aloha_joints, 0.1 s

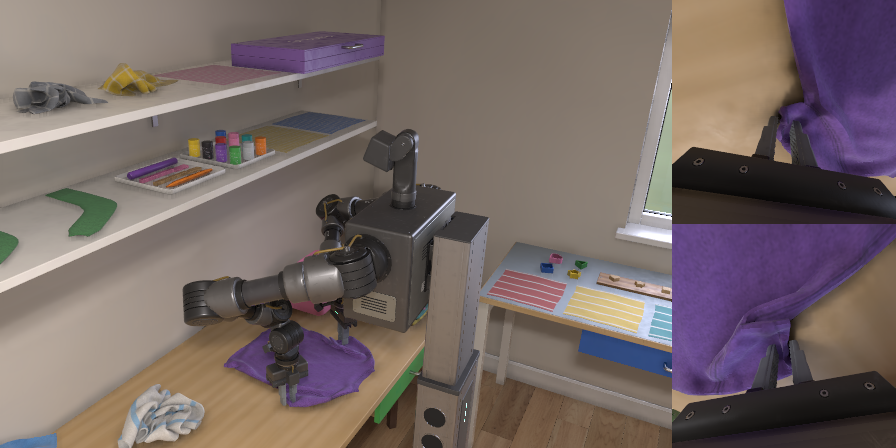R joints 74 15 -124 126 -66 -34 -35, 287 -151 14, -1 1 -100, 79 -61 -1, 18. L joints 75 24 -127 129 -63 -36 -22, 287 203 15, 0 0 -100, -53 -85 0, 19. Torso joints 775. Base. Camera -473 1421 1152, 42 -82 -38, -89 -46 2
[1.307, 0.418, -2.209, 2.245, -1.093, -0.637, -0.379, 0.17, 1.285, 0.266, -2.160, 2.192, -1.155, -0.598, -0.603, 0.16, 0.775, 0.000, 0.000, 0.000]

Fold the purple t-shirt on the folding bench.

[1.301, 0.411, -2.210, 2.241, -1.094, -0.640, -0.375, 0.15, 1.280, 0.257, -2.163, 2.191, -1.160, -0.607, -0.596, 0.12, 0.774, 0.000, 0.000, 0.000]
